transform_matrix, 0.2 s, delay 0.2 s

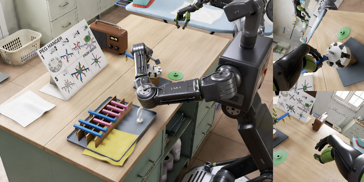R 486 -379 221, 0 26 -97, 99 12 3, 15, tips 15 31 125, 24 62 125, 6 62 125, -10 41 66, -21 39 59. L 550 -45 131, 34 -19 -92, 3 98 -19, 7, tips 14 -35 124, 23 -56 125, 6 -57 124, -10 -43 55, -22 -42 51. Base. Camera -228 1393 1162, 40 -69 -60, -87 -50 0
right matrix: -0.125 0.992 0.001 0.486 0.958 0.121 0.259 -0.379 0.257 0.033 -0.966 0.221; gripper: 0.015; thumb: 0.015 0.031 0.125; index: 0.024 0.062 0.125; middle: 0.006 0.062 0.125; ring: -0.010 0.041 0.066; little: -0.021 0.039 0.059
left matrix: -0.942 0.025 0.336 0.550 -0.042 0.980 -0.192 -0.045 -0.334 -0.195 -0.922 0.131; gripper: 0.007; thumb: 0.014 -0.035 0.124; index: 0.023 -0.056 0.125; middle: 0.006 -0.057 0.124; ring: -0.010 -0.043 0.055; little: -0.022 -0.042 0.051
base: 0.000 0.000 0.000

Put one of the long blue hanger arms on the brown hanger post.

right matrix: -0.125 0.992 0.001 0.486 0.959 0.121 0.258 -0.379 0.256 0.033 -0.966 0.221; gripper: 0.016
left matrix: -0.942 0.025 0.335 0.550 -0.042 0.981 -0.192 -0.045 -0.334 -0.195 -0.922 0.128; gripper: 0.000; thumb: 0.015 -0.053 0.118; index: 0.022 -0.047 0.121; middle: 0.006 -0.048 0.120; ring: -0.010 -0.044 0.055; little: -0.021 -0.042 0.051
